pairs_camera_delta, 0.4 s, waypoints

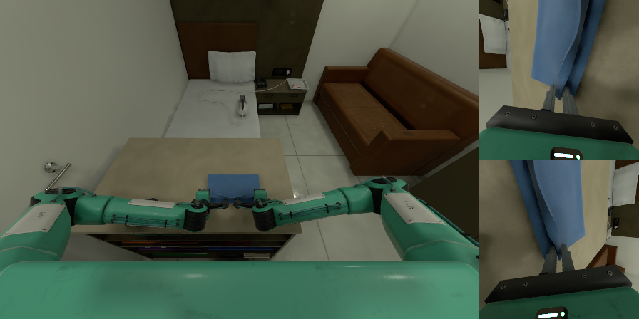R 81 167 734, 0 -11 99, 0 -99 -11, 11. L -143 168 731, 0 -10 99, 0 99 10, 15. Base. Head 0 50. Camera 1505, 0 -64 -77

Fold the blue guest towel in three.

R: position x=+0 y=-6 z=-1 grip=+10 | L: position x=+0 y=-6 z=+0 grip=+5 | base forward=+0 left=+0 turn_left=+0.0
